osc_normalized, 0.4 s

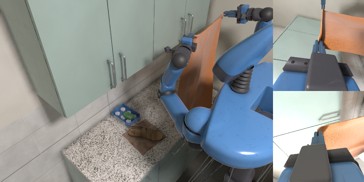R 354 -488 1704, 97 0 -23, -23 0 -97, 3. L 363 -122 1700, 33 -94 4, 1 -4 -100, 3. Camera -166 847 2271, 52 -54 -66, -74 -68 -3

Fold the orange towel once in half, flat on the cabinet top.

[-0.380, -0.003, -0.234, 0.002, 0.032, -0.011, 0.98, -0.368, 0.006, -0.236, 0.009, -0.003, -0.355, 1.00]
